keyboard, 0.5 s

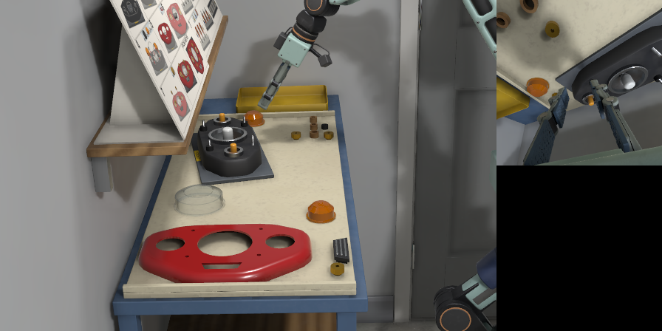R 14 678 1990, -50 86 11, -23 0 -97, 42. Base. Camera 809, -2 40 92, 100 5 0

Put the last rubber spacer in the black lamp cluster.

> d96 f7 w48 k4 l18 x1
